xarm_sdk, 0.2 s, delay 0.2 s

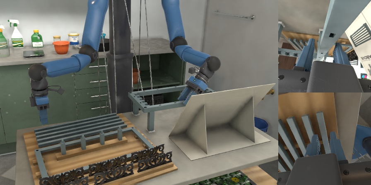R 274 -605 924, 0 0 -100, -100 8 0, 24. L 529 -4 983, -10 -63 -77, 99 -17 1, 41. Base. Camera 1412 -826 1492, -78 50 -37, 53 85 2
right.set_servo_cartesian([274.5, -604.9, 923.5, -179.8, 0.1, -94.7])
right.set_gripper_position(216)
left.set_servo_cartesian([529.4, -4.1, 983.0, 179.6, 40.0, 80.0])
left.set_gripper_position(372)
base.move(0.0, 0.0, 0.0)

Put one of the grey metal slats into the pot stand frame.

right.set_servo_cartesian([276.3, -604.2, 922.9, -179.9, 0.0, -94.6])
left.set_servo_cartesian([529.8, -3.6, 981.2, 179.4, 39.9, 79.9])
left.set_gripper_position(414)
base.move(0.3, -0.1, 0.0)
